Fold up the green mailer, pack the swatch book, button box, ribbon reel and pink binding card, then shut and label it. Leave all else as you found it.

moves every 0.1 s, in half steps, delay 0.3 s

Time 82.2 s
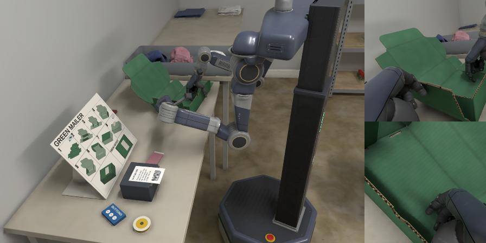C535 R506701595532595494407532516043t515508625i514588624m506544573r490541564l479539559e581680600 L475680534523579556549540423034t515487625i515419626m506457575r490460566l479461560e541687486

Lt500516498m499442529r498440542l493444539
L501498503i504491498m500459509r499449516l492438517
L501498503499500502500i503495499r500472500l497462498
Li503496499m500494499r500487498l500487495
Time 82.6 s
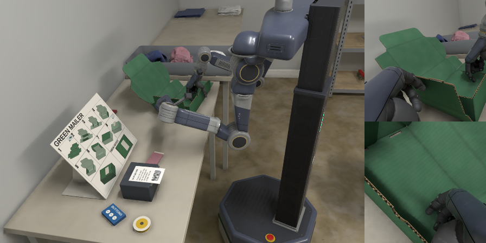C535 R506701595532595494407532516043t515508625i514588624m506544573r490541564l479539559e581680600 L475680534523579556549540423081t515507624i517400626m504423623r488436617l478452598e541687486

Li503497499l500494497
Lr500498499l500497498
L503500505500502500500t500492502i502502501m500503500r500503499l500499500
L503500509504512508500t500483502i500511501m500512500r500512500l500507504
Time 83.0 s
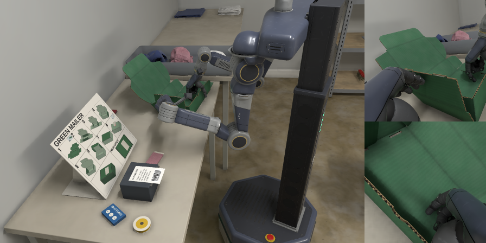C535 R506701595532595494407532516043t515508625i514588624m506544573r490541564l479539559e581680600 L475680534523580556549540423096t515512623i521394624m504394625r487393622l472397603e541687486

L501500515508522515500i499512501m500512500r500512500
L501500522508526520500t500490500i500511500m500512500r500512500l500507503
L501498523508528520500t499498499i500503499m500505500r500505500
R520532498496500482500 L501498522509528518500t499499500i500503500m500505500r500504500l500505502
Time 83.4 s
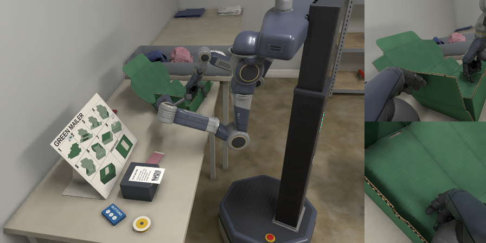C535 R506701595532595494407532516043t515508625i514588624m506544573r490541564l479539559e581680600 L475680535523579557540545420078t516498625i521406626m504404625r487404622l472402606e539687486

L499498521508528520500t500494500i500502500m500502500l500502501
L501498522508526520500t501487500i500505501m500503500
L502498526509526518500t501484499i500506500m500503500e470494494
L505496535508528520500t500506500i501498500m500501500e469492498
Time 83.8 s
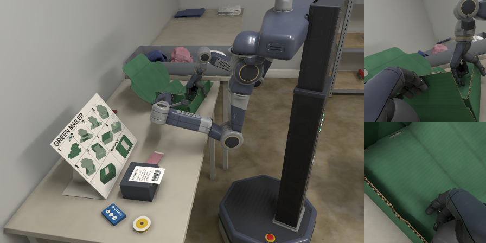C535 R506701595532594494407533516043t515507625i514588624m506544573r490541564l479539559e581680600 L475679540523579557514555418067t515493625i520412626m504411625r487411622l472410609e532686486

L506494544506526519500i501495499
L509496547507524517500i501493499
L509500543506520515500m500499500
L508506539504516512500i500496500
